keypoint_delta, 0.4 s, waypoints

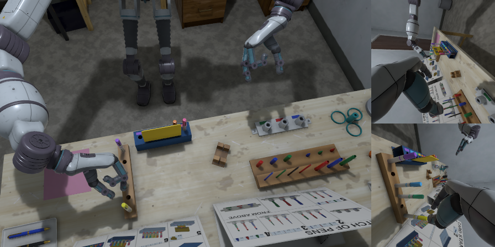R -205 814 175, 38 71 -59, 84 -1 54, 7, tips 22 39 153, 23 77 155, 8 54 93. L 261 714 537, 22 65 -73, 96 0 29, 61, tips 21 -2 153, 21 -114 154, 8 -54 93. Base. Camera 987, 1 90 44, 100 -1 0

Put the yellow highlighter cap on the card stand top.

R500500495494499495502500500t500500500i500500500m500499499 L499500501505499501496499499t500500500i500500500m500500500 B500500500
